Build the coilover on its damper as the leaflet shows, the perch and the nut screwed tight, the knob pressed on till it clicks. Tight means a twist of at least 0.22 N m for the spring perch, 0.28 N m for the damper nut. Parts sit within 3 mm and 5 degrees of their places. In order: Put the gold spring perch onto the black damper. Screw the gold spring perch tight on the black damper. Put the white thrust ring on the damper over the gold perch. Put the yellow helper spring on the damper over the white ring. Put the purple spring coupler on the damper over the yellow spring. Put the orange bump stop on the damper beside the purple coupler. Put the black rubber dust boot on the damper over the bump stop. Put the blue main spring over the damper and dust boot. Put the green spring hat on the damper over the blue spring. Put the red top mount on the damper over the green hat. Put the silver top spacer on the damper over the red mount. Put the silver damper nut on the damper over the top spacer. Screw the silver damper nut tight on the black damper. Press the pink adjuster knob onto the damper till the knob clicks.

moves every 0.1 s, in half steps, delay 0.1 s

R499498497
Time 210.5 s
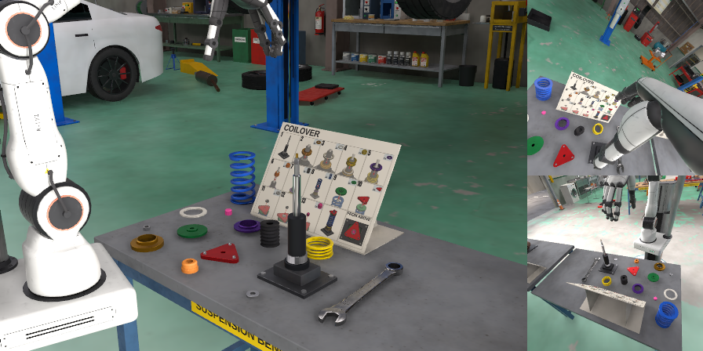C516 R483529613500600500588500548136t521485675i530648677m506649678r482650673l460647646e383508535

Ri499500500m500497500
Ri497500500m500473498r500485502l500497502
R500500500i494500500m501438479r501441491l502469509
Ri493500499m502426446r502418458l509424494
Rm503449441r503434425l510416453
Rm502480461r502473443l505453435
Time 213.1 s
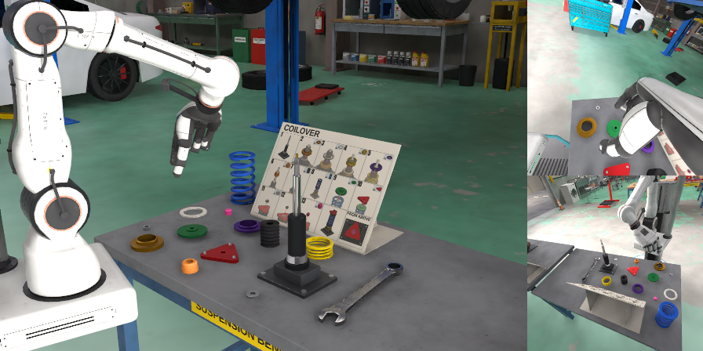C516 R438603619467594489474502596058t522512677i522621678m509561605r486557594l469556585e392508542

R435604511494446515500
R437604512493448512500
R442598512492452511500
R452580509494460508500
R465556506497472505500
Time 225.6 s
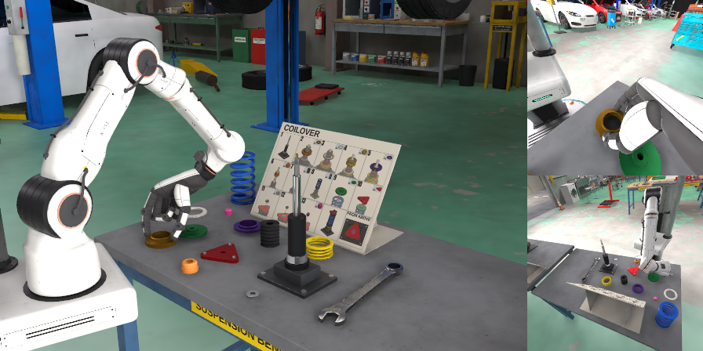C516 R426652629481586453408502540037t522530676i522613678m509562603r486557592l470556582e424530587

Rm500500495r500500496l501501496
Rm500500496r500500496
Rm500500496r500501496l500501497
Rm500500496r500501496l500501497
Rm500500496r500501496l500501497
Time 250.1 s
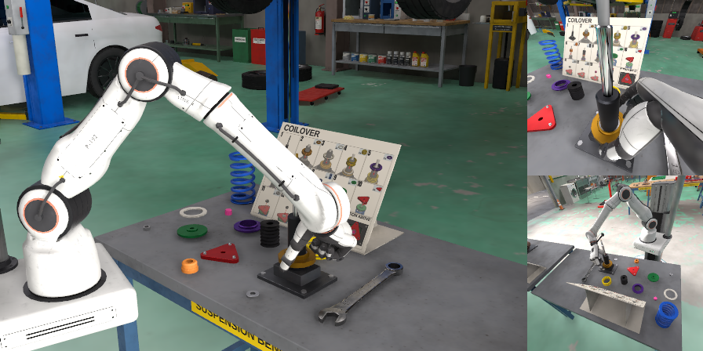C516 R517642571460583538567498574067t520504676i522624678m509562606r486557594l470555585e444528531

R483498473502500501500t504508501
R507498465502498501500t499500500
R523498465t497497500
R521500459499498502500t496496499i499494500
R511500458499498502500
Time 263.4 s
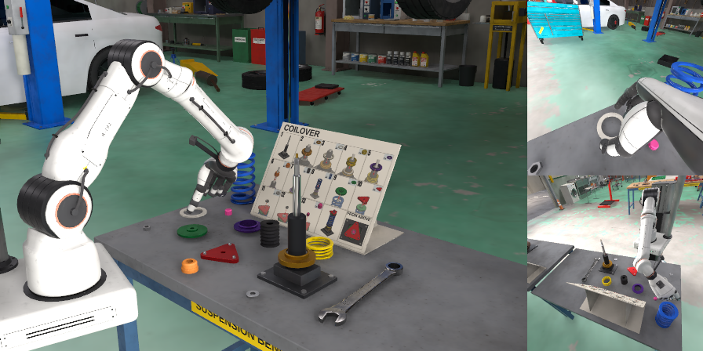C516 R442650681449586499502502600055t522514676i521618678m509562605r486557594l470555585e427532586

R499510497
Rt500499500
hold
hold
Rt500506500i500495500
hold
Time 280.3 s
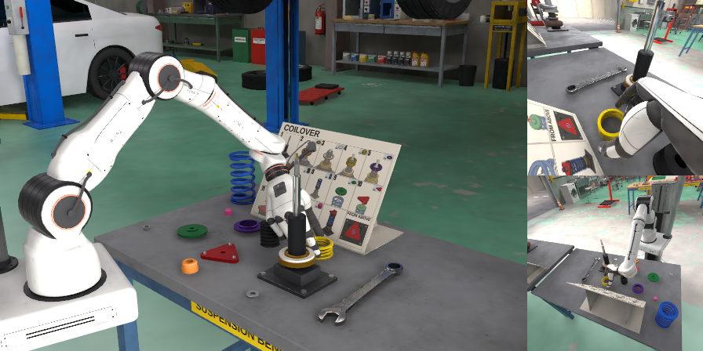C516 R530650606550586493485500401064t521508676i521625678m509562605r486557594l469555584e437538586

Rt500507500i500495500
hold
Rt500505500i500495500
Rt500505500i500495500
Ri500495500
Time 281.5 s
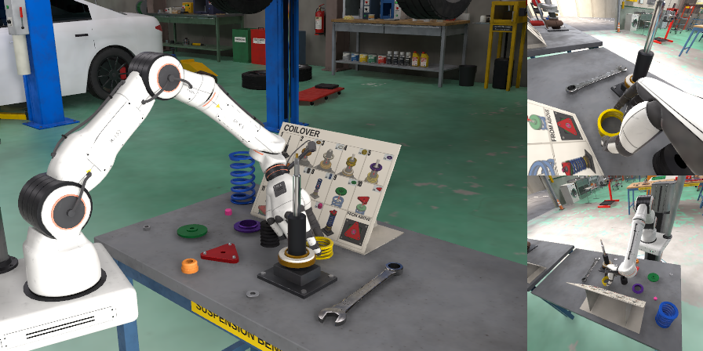C516 R530650606550586493485500401045t521521676i521612678m509562603r486557592l470556582e437538585

Rt501516498i501484498m500500495r500500496l501501496
Ri501484498m500500495r500500496
Rm500500496r500501496l500501497
Rm500500496r500501496l500501497
Rm500500496r499501496l500501497
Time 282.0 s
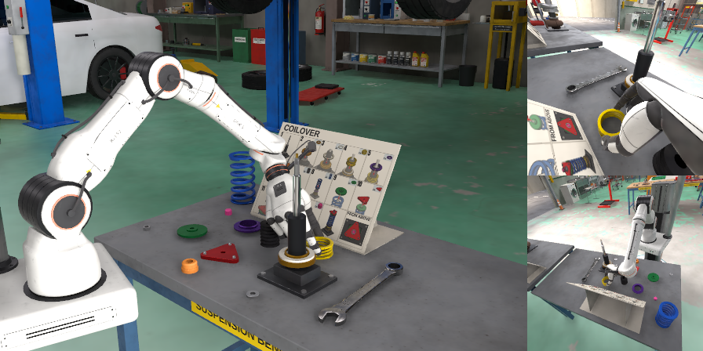C516 R530650606550586493485500401044t521521676i521612678m509561595r486558585l470557577e437538585

R501490498m500500496r499501496l500501497
R501478498m500501497l500501497
R502454501500496500500m500502498r500502498l500501498
R500430500500490500500
R496408498500476500500
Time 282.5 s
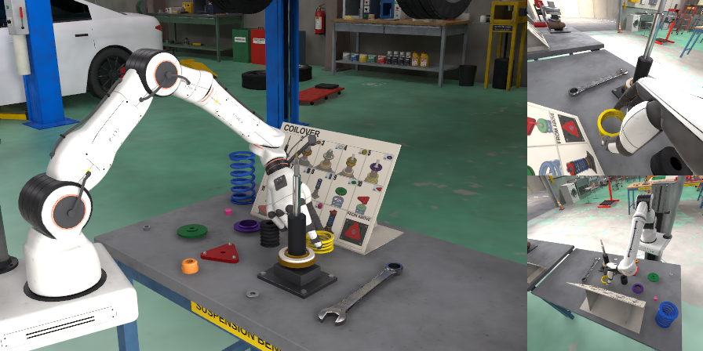C516 R531643606550586494487500401045t521521676i521612678m509563590r486559580l469559572e436536584

R495394493500460500500m500501499r499502499
R499384493500450500500
R501382494500448500500
R500384496500450500500
R500380496500450500500
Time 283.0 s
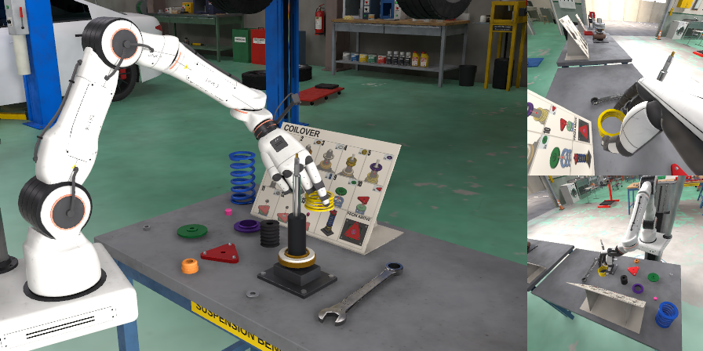C516 R530614607548587515529501404045t521521676i521612678m509564589r485561580l469560572e419518567

R502380492500450500500
R503376490501448498500
R501378489501448498500
R500382491500450500500
R503390490500450500500
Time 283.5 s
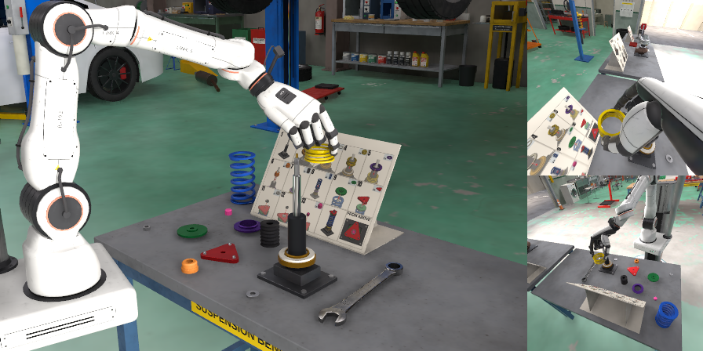C516 R530583606535587535570500428045t521521676i521612678m509564589r485561580l469560572e400509548

R502404488501454498500
R500420487503456499500
R498434483503460499500
R497444480503460499500
R492472473502462501500
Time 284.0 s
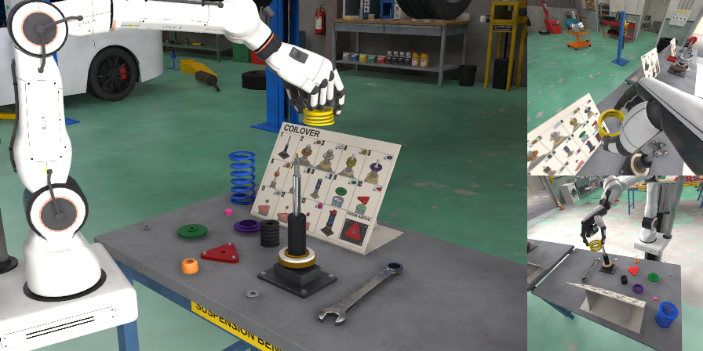C516 R529561603518587546593500463045t521521676i521611678m509564589r485561580l469560572e391508540

R487502461502462501500
R482522452502462501500
R480528444503464499500
R477530440502466501500
R475530437502464501500
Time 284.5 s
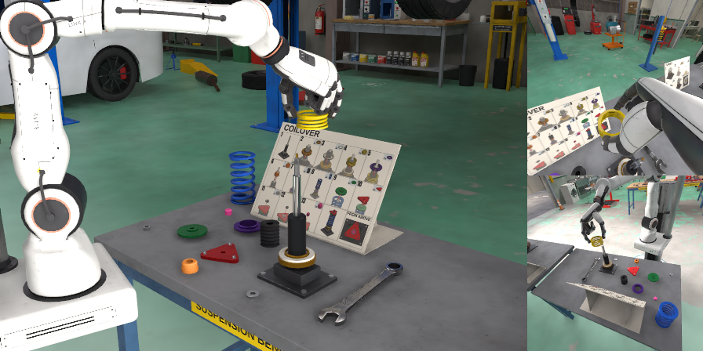C516 R524563592501587549600500498045t521521676i521611678m509564589r485561580l469560572e388508539

R471524430502462501500
R469520422501460503500
R467516421501460503500
R472510433501466503500
R479506450501474503500
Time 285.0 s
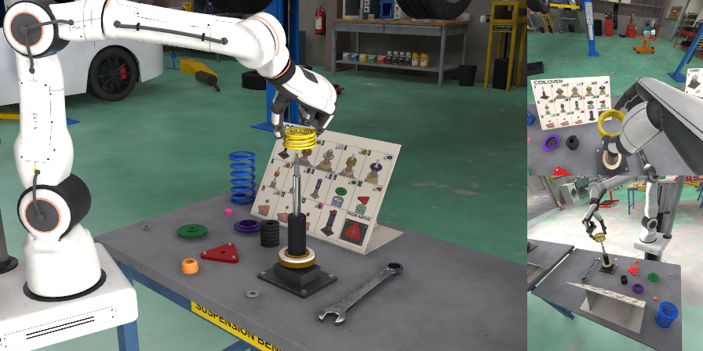C516 R516568573485587547595499532045t521522676i521611678m509564589r485561580l469560572e392508539

R488504476
hold
hold
hold
R497500501499498502500
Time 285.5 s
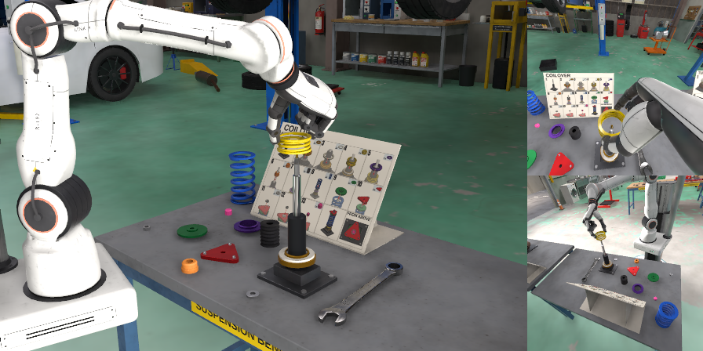C516 R514569568480586546592500540045t521522676i521611678m509564589r485561580l469560572e396508538

R499500502
R506510505
R512524511
R511558508
R504590502
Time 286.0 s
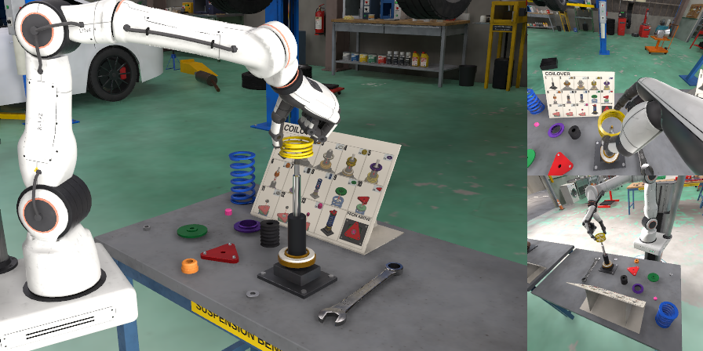C516 R515573570479587546591500541045t521522676i521611678m509564589r485561580l469560572e398509538

R496608498
R494610499
R494606499
R496602498
R498588499
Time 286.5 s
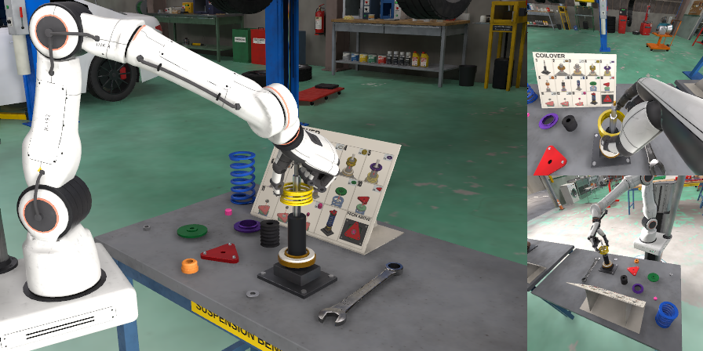C516 R515602570479586546591501541045t521522676i521611678m509564589r485561580l469560572e405510537

R498580499
R498574499
R498574499
R500568500
R498560499
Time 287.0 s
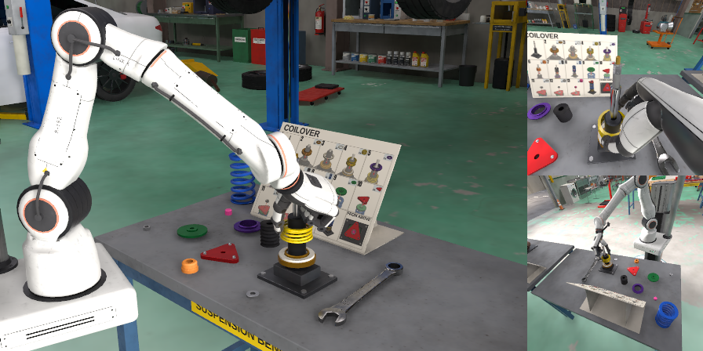C516 R515624570479586546591501541045t521522676i521611678m509564589r485561580l469560572e415512535

R498544499
R497528501
R497514501
hold
hold
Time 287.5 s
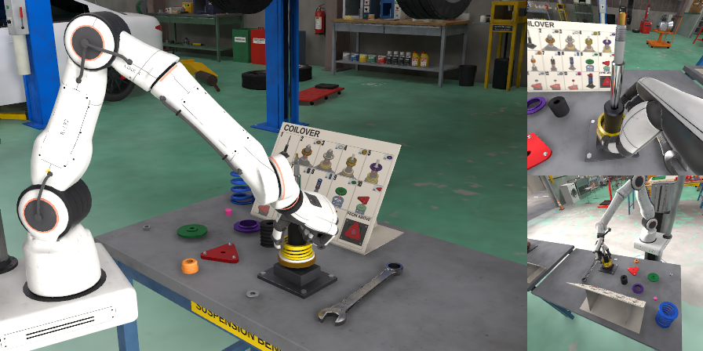C516 R515633570479586546591500540045t521521676i521611678m509564589r485561580l469560572e421514534

Rt501513499i501488499
Rt500505500i500495500
Rt500499500i500501500
Rt500499500i500501500
Rt500498500i500502500
R500500500t500498500i500502500
Rt500495500i500505500m500499502r500499501l500499501
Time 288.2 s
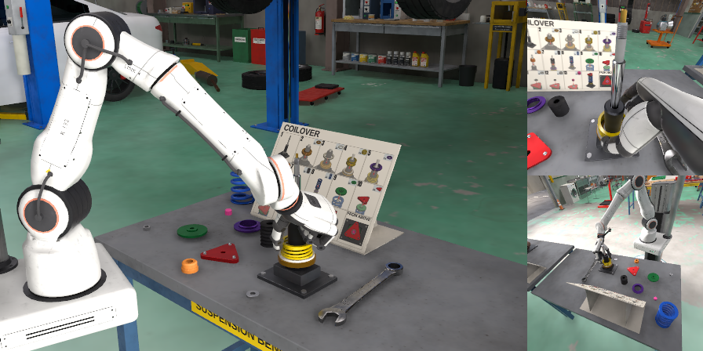C516 R515633570479586546591500540049t521519676i521614678m509564589r485561580l469560572e421514535

Rt500491500i500509500m500499507r501497504l501498505
Rm500497510r500499504l500498504
Rm500498510r500498509l501498507
Rm500500508
Rm500501505r500500505l500500504
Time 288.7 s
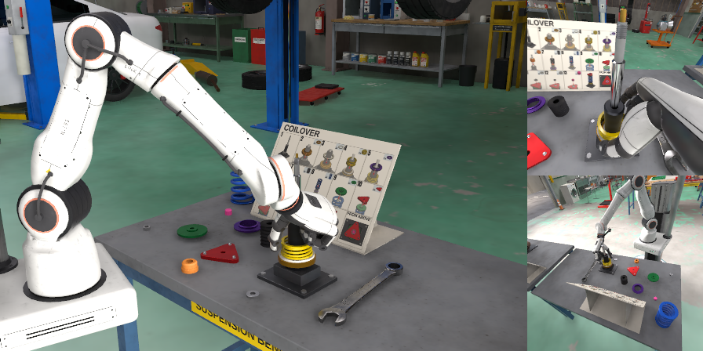C516 R515633570479587546591500540061t521510676i521623678m509561601r486558588l469556579e421514535

Rr500500503l501500502
Rm500500502r500500503l501500502
Rl501500502
Rr500499502l500499502
hold
R498496499
R504480488
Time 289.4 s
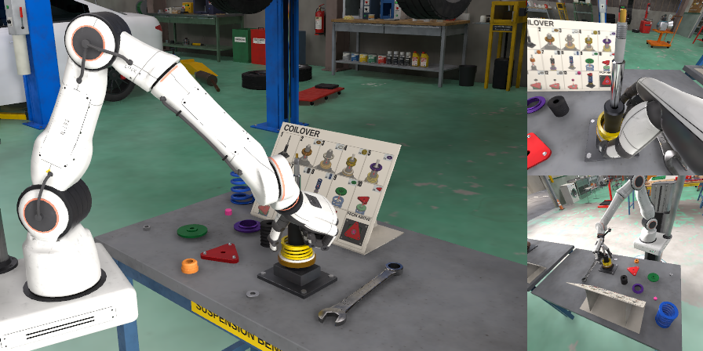C516 R515633570479587546591500540062t521510676i521623678m509562606r486557594l469555584e421514535

R509460475l501500500
R521446452
R530442434
R531428433500506500500
R524412445500514500500
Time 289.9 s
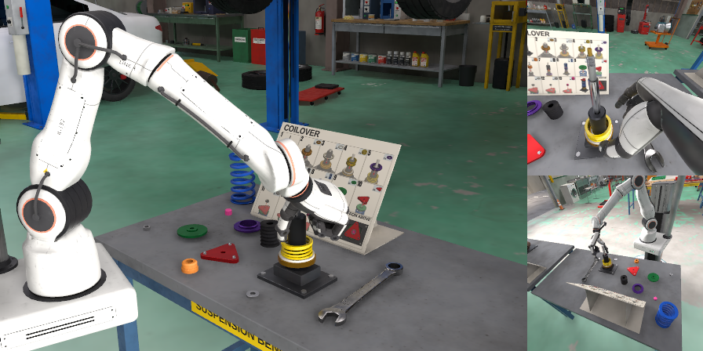C516 R521621558480587546592500540062t521510676i521623678m509562606r486557594l470555584e419514532

R511388465500522500500
R500378487499526502500
R496372500499528502500
R493372510499530502500
R485380524500534500500
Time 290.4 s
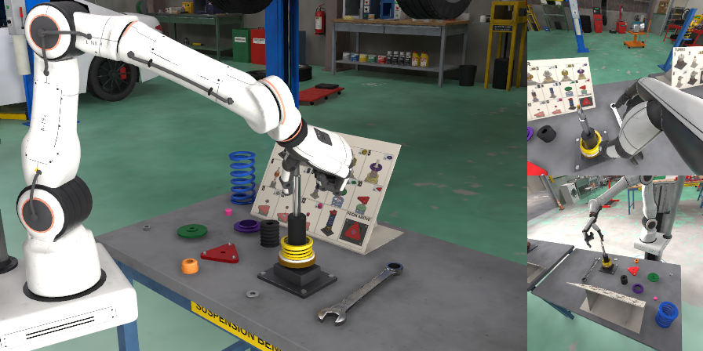C516 R523591553491586550598501517062t521510676i521623678m509562606r486557594l470555584e403509535

R477386540498536499500
R469402558498534499500
R469426567500530500500
R468444574500526500500
R469460576500524500500
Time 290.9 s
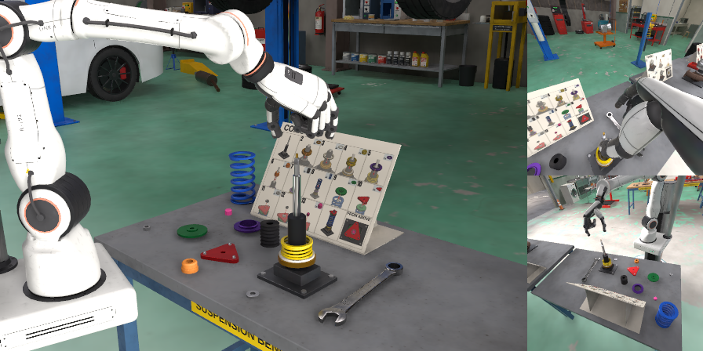C516 R517565566507586550599500486062t521510676i521623678m509562606r486557594l470555584e378509540

R467470580499522502500
R465482579501522503500
R465492579502522501500
R465502579502522501500
R466512577502524501500
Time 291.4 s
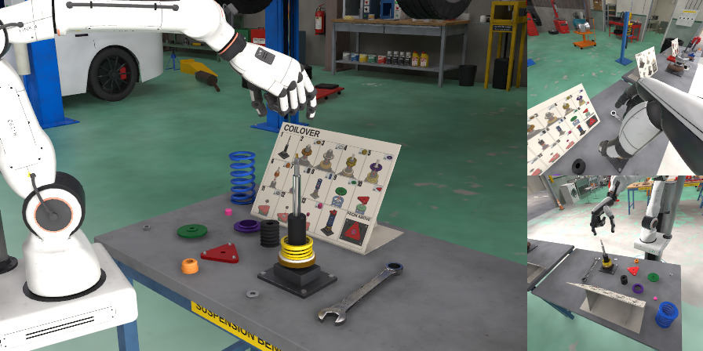C516 R509560587517587547593501464062t521510676i521623678m509562606r486557594l470555584e367511533

R466526577502526501500
R468534574500524500500
R466552577499526502500
R462574584501530503500
R465590583501532503500
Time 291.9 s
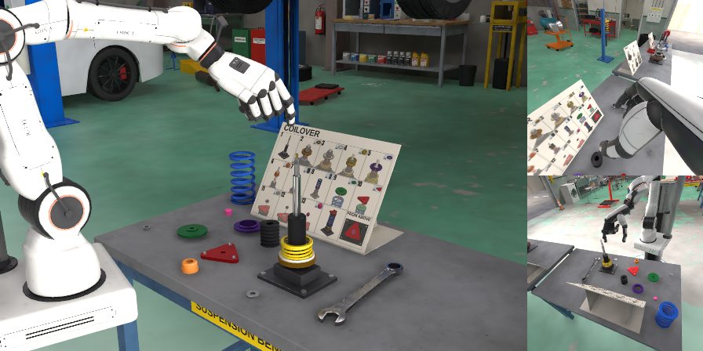C516 R500569608529587541581500442062t521510676i521623678m509562606r486557594l470555584e374510527

R470598579501530503500
R471604577501530503500
R472602571501528503500
R468602569501530503500
R467602566502530501500
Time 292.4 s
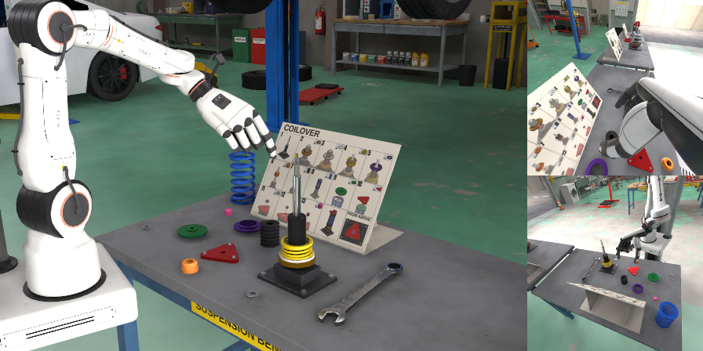C516 R491596629540587531561500421062t521510676i521623678m509562606r486557594l470555584e392508545

R469602563502528501500
R474606558503528504500
R479612552503530504500
R484612543501530503500
R490598528502524501500
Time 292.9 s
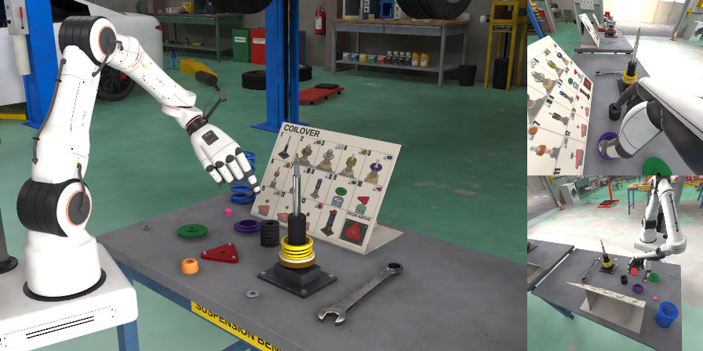C516 R485624645547586518535501406062t521510676i521623678m509562606r486557594l470555584e404518577

R495574513502518501500
R497538501
R499512497
hold
hold
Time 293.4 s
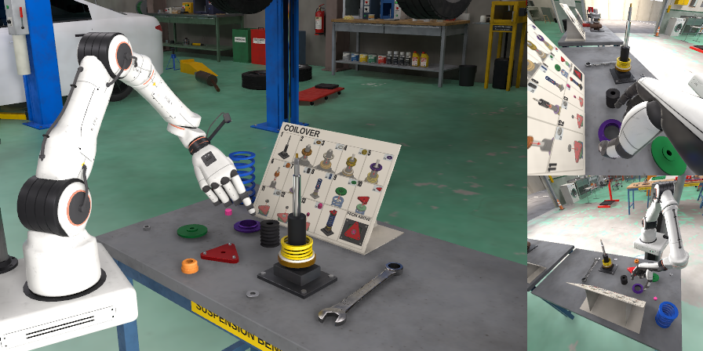C516 R483638648549586513524501403062t521510676i521623678m509562606r486557594l470555584e409527591

R501518498t500502500i500498500
R499540497t500505500i500497500m500500499r500500499
R497552496t500502500i500499500m499500500
R497550496502500501500
R497538496
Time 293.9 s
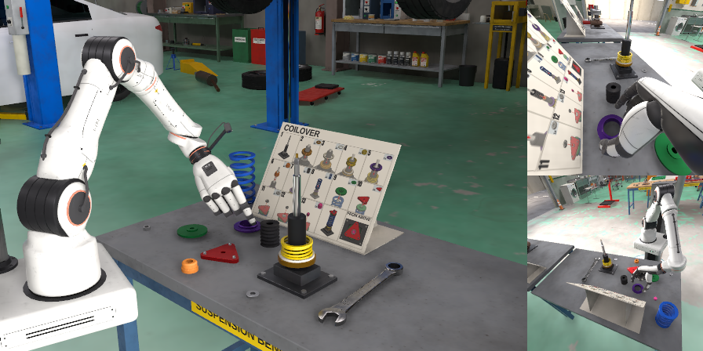C516 R483647648549586513524501403057t522513676i521621678m508562605r486557594l470555584e410530594

R499524497
R501508498m501500500
hold
hold
hold
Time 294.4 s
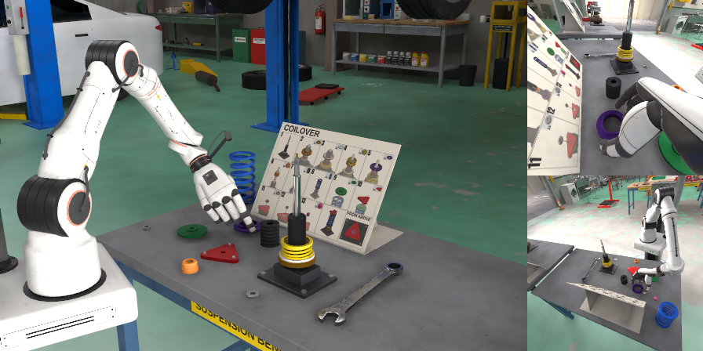C516 R483652648548587514524502403058t521512676i521621678m509562606r486557593l470555584e411532596

Rt500506500i500495500
hold
Rt500505500i500495500
Rt499504500i500495500
Rt499504500i500495500
Rt500504500i500495500
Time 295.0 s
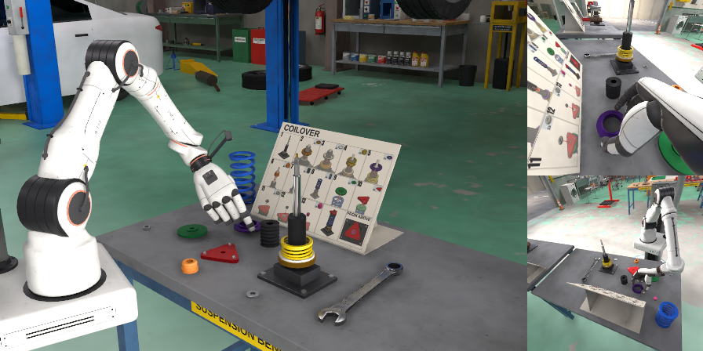C516 R483651648548587514524502403049t521519676i521615678m509562606r486557593l470555584e411532596

Rt500504500i500495500
Rt500504500i500495500
Rt500504500i500495500
Rt500504500i500494500
Rt500504500i500494500
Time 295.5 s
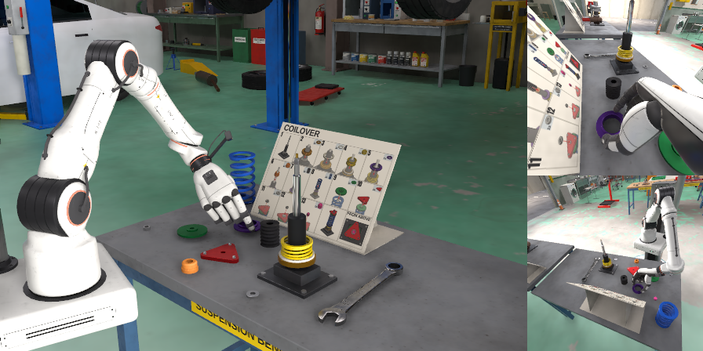C516 R483651648548587514524502403039t521525676i521607678m509562606r486557593l470555584e411532596

Rt500504500i500494500
Rt500499500i500494500
Rt500503500i500496499
Rt501509499i501490498m500500497r500501497l500501498
Rt501516498i501486497m500499495r500500496l501500496
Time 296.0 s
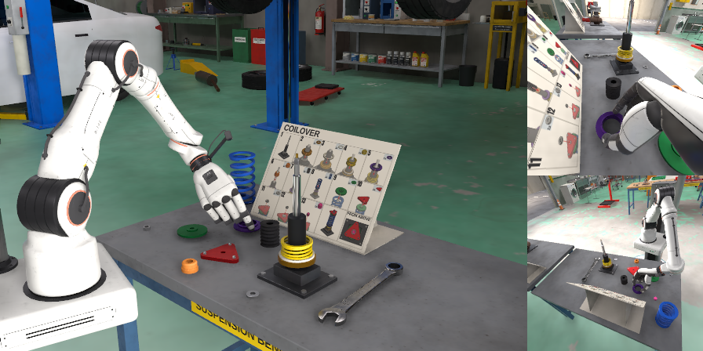C516 R483651648548587514524502403035t521525677i521602678m509562605r486557593l470555584e411532596

Rt502517497i502484497r500500496l501501496
Rt501517497m500500495r500500496l501501496
Rm500500495r500500496l501501496
Rm500500496r500501496
Rm500500496r500501496l500501497
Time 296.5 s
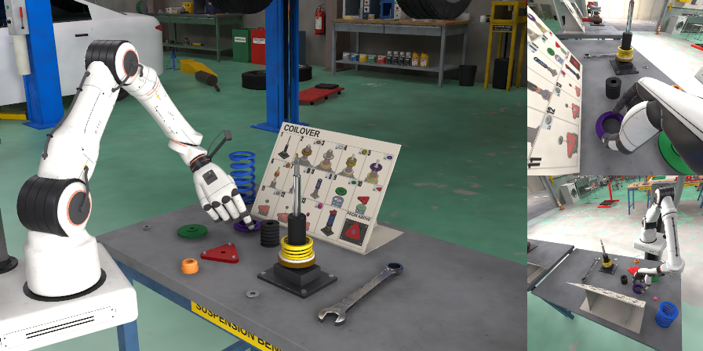C516 R483651648548587514524502403035t521526677i522602678m509561598r486557587l470557578e411532596

R499492497m500500496r500501496l500501497
R498480499m500500496r499501496l500501497
R500456500500498500500m500501497
R500432500500494500500m500501497r499502498l500501498
R499408497500484500500
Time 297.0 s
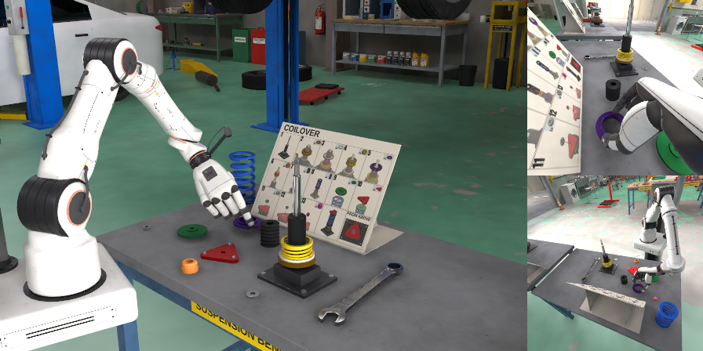C516 R483647648548587514525502403035t521526677i522603678m509562591r486558581l470558574e410530594

R499388497500472500500m500502498r500502499l500501499
R500376491500466500500
R502372483501464498500
R508376477501464498500
R512376473500464500500
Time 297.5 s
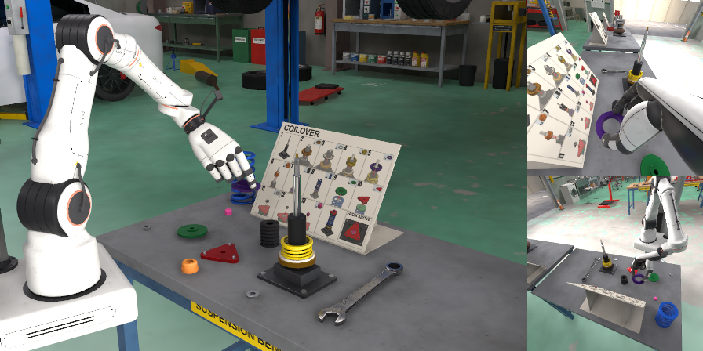C516 R483618647543587526549502413036t521526677i522603678m509564588r486560580l469560572e402515572

R514380469498464499500
R516378465499464497500
R515378463501464498500
R514378460501464498500
R517378455501464498500
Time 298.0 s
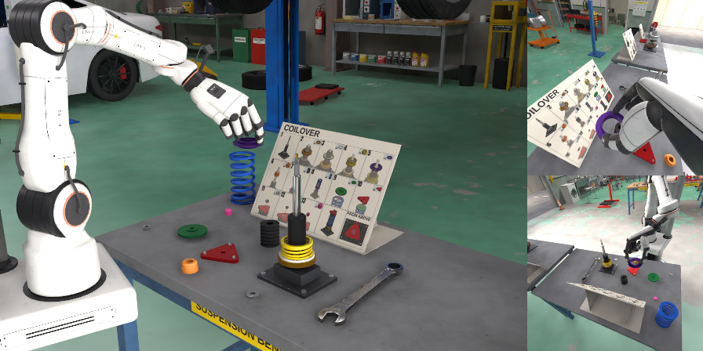C516 R486585640531587539576502435036t521526677i522603678m509564588r486560580l469560572e391508544

R522380453500462500500
R527394449500462500500
R527420444500462500500
R528442442501464498500
R528468438501466498500
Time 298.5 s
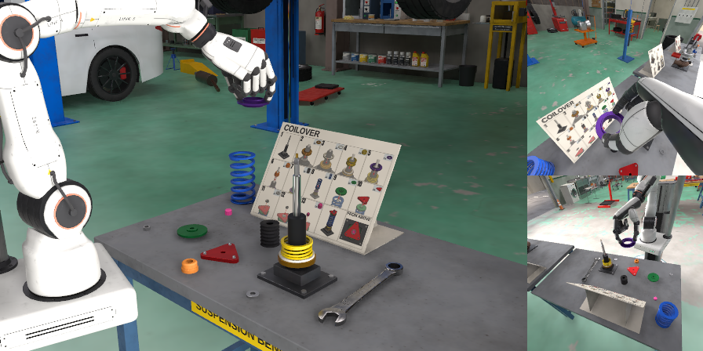C516 R491556627514587547594503467036t521526677i522603678m509564588r486560580l469560572e379509529

R528502429501470498500
R529526427501474498500
R530528426501474498500
R531530424498474499500
R530530421498476499500
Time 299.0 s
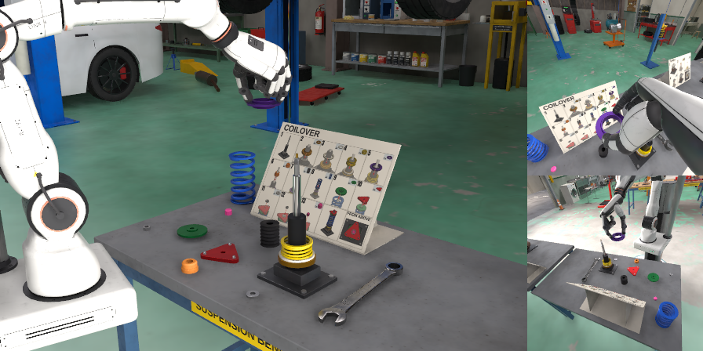C516 R499556609500586550600502495036t521526677i522603678m509564588r486560580l469560572e371510531

R531530419500476500500
R533530416501474498500
R535532412500472500500
R536530406500470500500
R538526402498468499500
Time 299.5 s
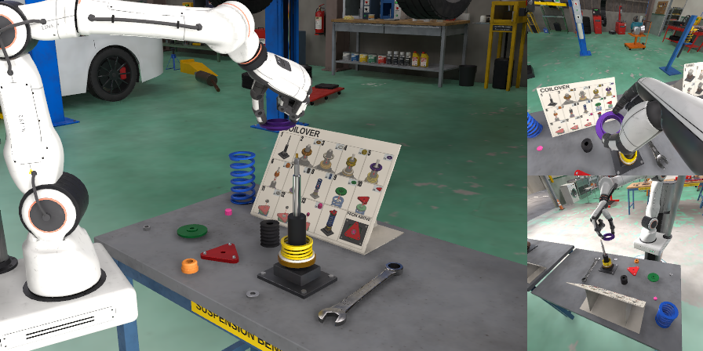C516 R507564587488586549598502520036t521526677i522603678m509564588r486560580l469560572e379509539

R531520419498474499500
R522514446499482502500
R510508473499490502500
hold
hold
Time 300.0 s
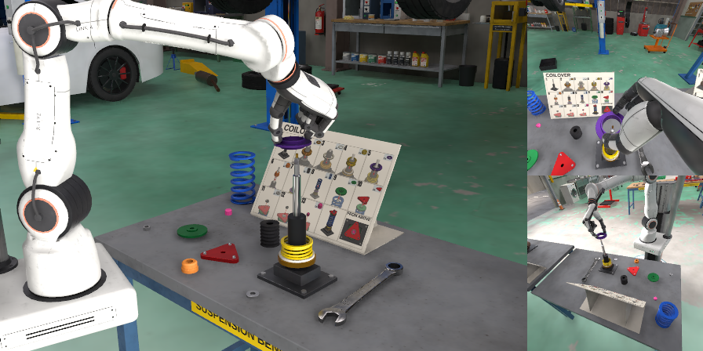C516 R514569569479586546592501540036t521526677i522603678m509564588r486560580l469560572e397508538

hold
hold
hold
R499500502
hold
hold
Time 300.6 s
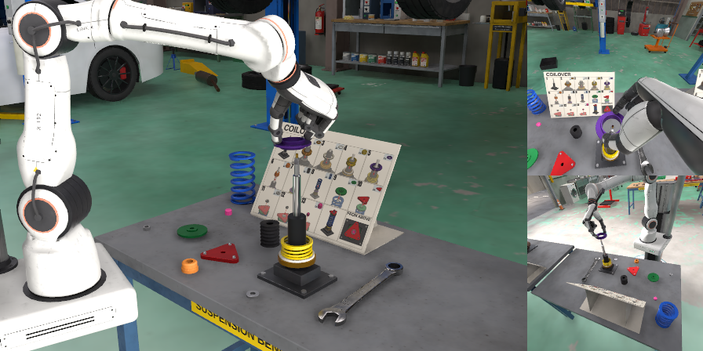C516 R514570569479586545592502540036t521526677i522603678m509564588r486560580l469560572e397508538

R499500502
R509506505
R518520509
R514548507
R504574502
R496594498
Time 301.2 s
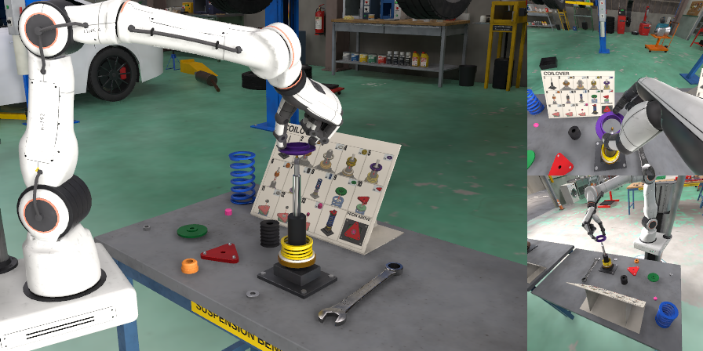C516 R516575571478587545592502540036t521526677i522603678m509564588r486560580l469560572e400509538

R497598496
R497602496
R498602495
R499594497
R500578500
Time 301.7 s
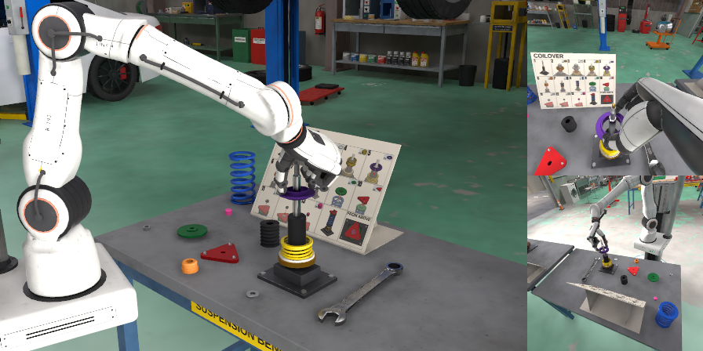C516 R516602570478586546591502540036t521526677i522603678m509564588r486560580l469560572e407510537

R499568502
R497566501
R498558499
R496550498
R498536499
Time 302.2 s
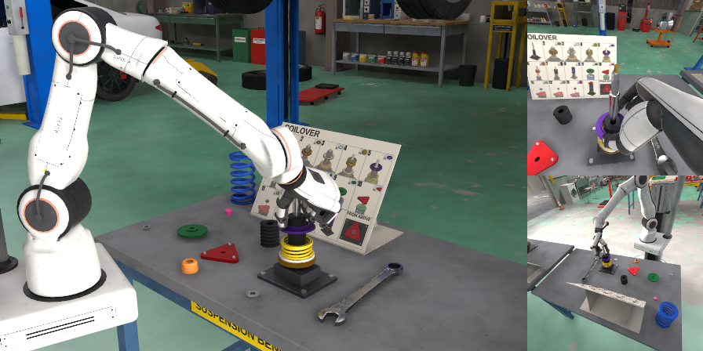C516 R516622570478586546592502540036t521526677i522603678m509564588r486560580l469560572e415512536

R498524499
R497510501
hold
hold
hold
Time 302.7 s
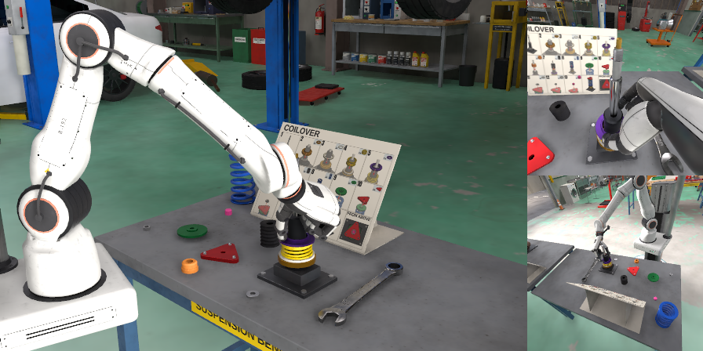C516 R516628570478586546592502540036t521526677i522603678m509564588r486560580l469560572e418513535

R499500497
R497500496
hold
hold
hold
